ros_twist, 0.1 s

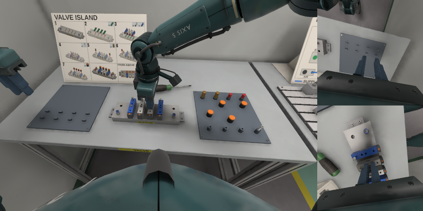R 441 30 64, 0 0 -100, -99 16 0, 8. L 415 410 155, 0 0 -100, 7 100 0, 24. Base. Head 0 48. Camera 108 0 428, 67 0 -74, 0 -100 0

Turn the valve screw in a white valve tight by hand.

right_twist: {linear: {x: 0.005, y: -0.002, z: 0.001}, angular: {x: 0.00, y: 0.00, z: 2.03}}
right_gripper: {position: 0.023}
left_twist: {linear: {x: 0.000, y: 0.000, z: 0.000}, angular: {x: 0.00, y: 0.00, z: 0.00}}
left_gripper: {position: 0.024}
cmd_vel: {linear: {x: 0.000, y: 0.000}, angular: {z: 0.00}}
head: {pan: 0.00, tilt: 0.00}
